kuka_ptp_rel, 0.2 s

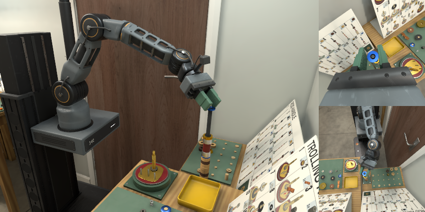R joints -2 25 89 -65 32 -97, 678 -71 320, 69 -45 -56, -55 -84 0, 30. Torso joints 430. Base. Camera 761 -742 567, -33 87 -37, 93 36 1

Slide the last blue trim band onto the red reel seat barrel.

PTP_REL {A1 0.03, A2 1.31, A3 1.68, A4 -4.60, A5 -1.16, A6 5.34}
GRIP(1.3)
